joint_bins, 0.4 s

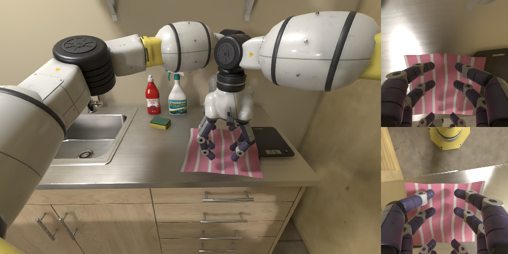R joints 115 0 -103 75 -62 86 145, 670 109 986, -1 -1 -100, -26 97 0, 54, tips 29 -40 234, 29 40 234, -29 40 234, -29 -40 234. L joints 109 15 -103 61 -71 91 -31, 864 155 985, 1 0 -100, 26 -97 0, 55, tips 30 40 234, 29 -40 235, -29 -40 235, -29 40 235. Torso joints 521. Camera 155 33 1408, 78 31 -54, 37 -93 0

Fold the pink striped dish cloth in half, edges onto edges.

127 127 127 127 127 127 128 69 128 128 128 128 128 128 128 128 128 128 128 128 127 128 128 128 128 128 128 70 128 128 128 128 128 128 128 128 128 128 128 128 128
